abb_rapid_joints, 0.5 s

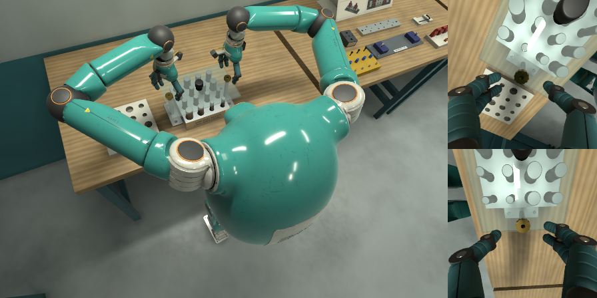R joints 89 46 -62 111 93 -98 82, 392 -74 1020, 3 0 -100, 100 2 3, 70, tips 0 -44 146, 12 43 147, -12 43 147. L joints 86 64 -64 118 -84 94 -78, 392 173 1019, 3 2 -100, -88 -48 -4, 69, tips 0 44 146, 12 -43 147, -12 -43 147. Torso joints 487. Base. Camera -211 302 1771, 37 -26 -89, -43 -90 8
T_ROB_R: MoveAbsJ [88.7,46.3,-61.9,111.2,92.5,-97.9,82.1], vmax, fine, tool0;
T_ROB_R: g_MoveTo 69.9;
T_ROB_R: Set_thumb [0.0,-44.3,145.9];
T_ROB_R: Set_index [11.5,42.9,146.5];
T_ROB_R: Set_middle [-11.5,42.6,147.0];
T_ROB_L: MoveAbsJ [86.2,63.7,-63.6,117.9,-84.4,94.1,-78.3], vmax, fine, tool0;
T_ROB_L: g_MoveTo 69.2;
T_ROB_L: Set_thumb [0.0,43.7,145.6];
T_ROB_L: Set_index [11.5,-42.7,146.5];
T_ROB_L: Set_middle [-11.5,-42.6,146.8];
Set_torso [487.3];
Set_base [0.0,0.0,0.0];

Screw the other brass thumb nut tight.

T_ROB_R: MoveAbsJ [94.6,54.0,-59.6,116.6,103.1,-99.6,69.1], vmax, fine, tool0;
T_ROB_R: g_MoveTo 70.5;
T_ROB_R: Set_thumb [0.0,-44.6,145.9];
T_ROB_R: Set_index [11.5,43.5,146.6];
T_ROB_R: Set_middle [-11.5,43.2,147.1];
T_ROB_L: MoveAbsJ [91.3,72.3,-60.5,121.4,-74.1,97.1,-65.7], vmax, fine, tool0;
T_ROB_L: g_MoveTo 69.5;
T_ROB_L: Set_thumb [0.0,44.0,145.6];
T_ROB_L: Set_index [11.5,-43.2,146.4];
T_ROB_L: Set_middle [-11.5,-42.6,146.7];
Set_base [-0.1,0.0,0.0];
